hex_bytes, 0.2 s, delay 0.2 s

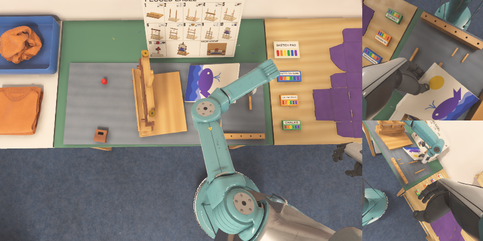R 506 774 -2, 11 94 -33, -30 35 89, 32, tips 15 24 124, 24 71 125, 6 71 125. L 232 1032 328, -72 67 19, -65 -74 16, 14, tips 15 -41 124, 24 -71 125, 7 -69 126. Base. Camera 1154, 0 98 18, 100 0 0

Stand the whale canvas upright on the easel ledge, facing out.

800800800800800800A938008008008008008008008008008078707BA8AA7F77F6FFF800800800800800800800800800800800800
